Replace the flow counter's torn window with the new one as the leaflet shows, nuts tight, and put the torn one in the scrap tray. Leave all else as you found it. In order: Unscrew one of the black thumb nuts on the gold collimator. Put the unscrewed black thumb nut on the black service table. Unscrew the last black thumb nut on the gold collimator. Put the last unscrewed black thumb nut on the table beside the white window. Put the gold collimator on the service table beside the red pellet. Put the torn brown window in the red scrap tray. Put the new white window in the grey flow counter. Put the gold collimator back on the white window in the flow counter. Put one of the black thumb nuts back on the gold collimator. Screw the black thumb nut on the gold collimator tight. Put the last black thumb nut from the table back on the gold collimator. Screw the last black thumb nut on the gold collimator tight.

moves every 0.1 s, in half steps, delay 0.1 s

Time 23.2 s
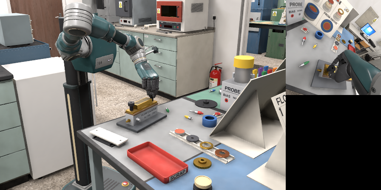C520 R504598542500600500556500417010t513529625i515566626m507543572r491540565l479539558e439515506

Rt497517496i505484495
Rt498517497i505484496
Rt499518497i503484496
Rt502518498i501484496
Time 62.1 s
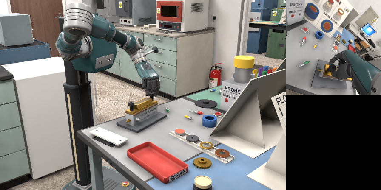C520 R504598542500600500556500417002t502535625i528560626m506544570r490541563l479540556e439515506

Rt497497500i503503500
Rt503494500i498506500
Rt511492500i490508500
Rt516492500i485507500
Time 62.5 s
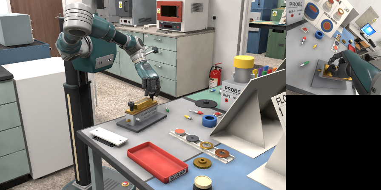C520 R504598542500600500556500417006t499533625i531563626m506544570r490541563l479540556e439515506

Rt514496499i487503499
Rt508503499i493496499
Rt503511498i499489498
Rt501515497i501484497
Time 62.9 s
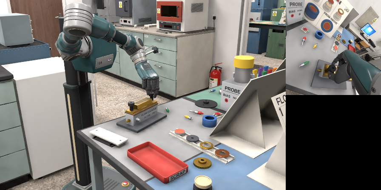C520 R504598542500600500556500417014t516527624i515569626m506544570r490541563l479540556e439515506

Rt498514497i502485497
Rt497513497
Rt497514496i504485496
Rt496515496i504485496
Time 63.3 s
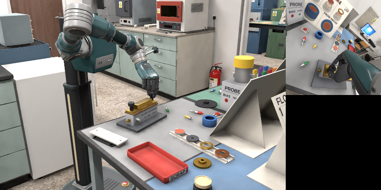C520 R504598542500600500556500417010t515529625i515566626m506544570r490541563l479540556e439515506

Rt497516496i505485495
Rt498517497i504484496
Rt499517497i503484496
Rt501517498i501484496
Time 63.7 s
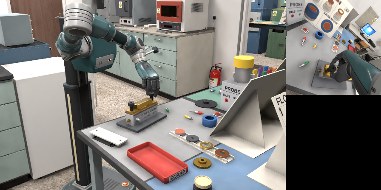C520 R504598542500600500556500417008t507531624i522564626m506544570r490541563l479540556e439515506

Rt502517498i499484496
Rt497502500i503497500
Rt495499500i504501500
Rt496498499i504502499
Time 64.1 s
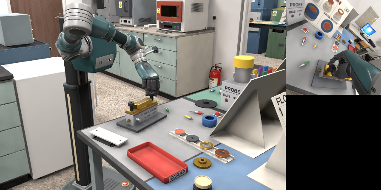C520 R504598542500600500556500417001t501535625i529560627m506544570r490541563l479540556e439515506

Rt500496499i500505499
Rt508492500i493508500
Rt515491500i486508500
Rt516493500i485505500
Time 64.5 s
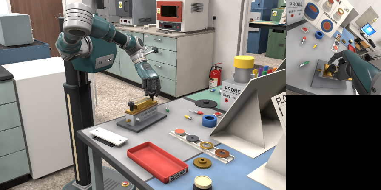C520 R504598542500600500556500417008t501531624i529565626m506544570r490541563l479540556e439515506

Rt510500499i490499499
Rt505508499i497491499
Rt501515498i501485498
Rt498514497i502485497
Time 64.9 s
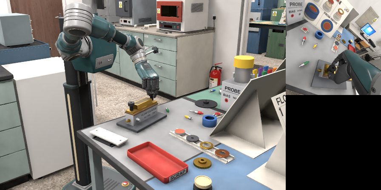C520 R504598542500600500556500417013t516528624i515568625m506544570r490541563l479540556e439515506

hold
Rt497513496i503486496
Rt497514496
Ri504485496
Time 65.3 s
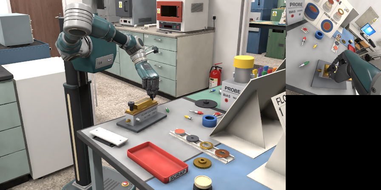C520 R504598542500600500556500417010t514529624i515566626m506544570r490541563l479540556e439515506

Rt498515497i504485496
Rt498516497i504485496
Rt500516497i503484495
Rt502516497
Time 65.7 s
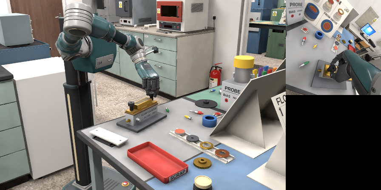C520 R504598542500600500556500417008t507531624i521564626m506544570r490541563l479540556e439515506

Rt499501501i503498500
Rt499498501i502501500
Rt498496500i503503500
Rt500496500i501504500
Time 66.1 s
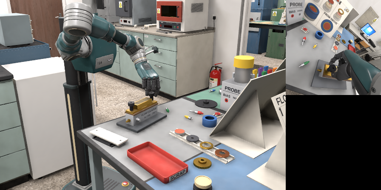C520 R504598542500600500556500417006t503532625i527563626m506544570r490541563l479540556e439515506

Rt504495500i496505500
Rt510495500i490505500
Rt513496500i488504500
Rt510499500i491500500
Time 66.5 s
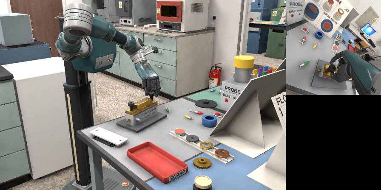C520 R504598542500600500556500417014t506527625i523568626m506544570r490541563l479540556e439515506

Rt505505499i496494499
Rt502512498i500487498
Rt501516497i502484497
Rt497513497
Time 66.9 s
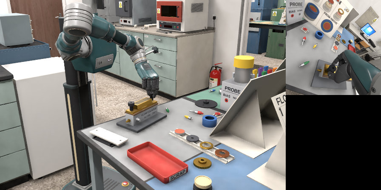C520 R504598542500600500556500417011t516529624i515566626m506544570r490541563l479540556e439515506

hold
Rt498513496i502486496
hold
Rt500513496i503486496
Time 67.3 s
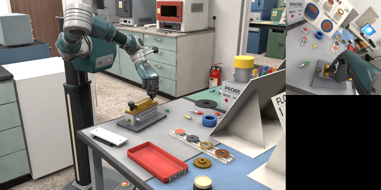C520 R504598542500600500556500417010t513530624i515566626m506544570r490541563l479540556e439515506

hold
hold
Rt500513497
hold
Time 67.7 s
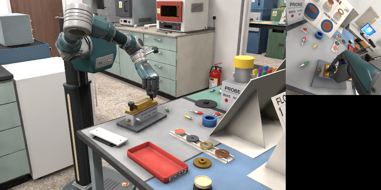C520 R504598542500600500556500417010t512530624i517565626m506544570r490541563l479540556e439515506

Rt503511498i500489497
Rt503503499i500497499
Rt502496500i501504500
Rt501495500i501504500
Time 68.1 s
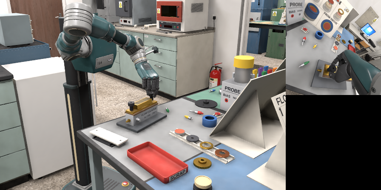C520 R504598542500600500556500417011t512529625i516566626m506544570r490541563l479540556e439515506

hold
Rt501498500i499502500
Ri498501500
Ri500499500
Ri499500500m500500501r500500501
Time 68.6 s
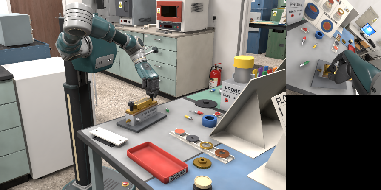C520 R504598542500600500556500417017t514525624i516570626m506544571r490541563l479540556e439515506

Rt501499500i499500499m500500502r500500502l500499502
Rm500500504r500499503l500499503
Rt501504500i499494499
Rt500505500i499495500
Rt500505500i500496500
Rt500501500i500499500
